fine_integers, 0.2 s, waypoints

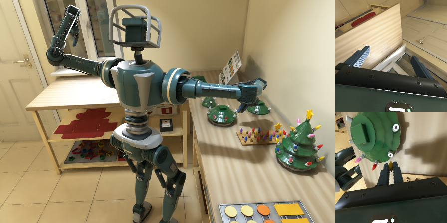R 414 -444 117, -7 39 -92, 61 -71 -35, 11. L 83 632 539, 5 64 -77, -2 77 64, 110. Base. Camera -808 -734 835, 71 49 -51, 54 -84 -5
41366,-44406,11731,-25856,-8967,-878,1132,8317,63178,53856,-71,29039,10541,11000,0,0,0

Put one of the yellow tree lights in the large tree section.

41706,-43949,11126,-25759,-8953,-988,825,8316,63187,53826,-73,29036,10538,11000,-7,0,0
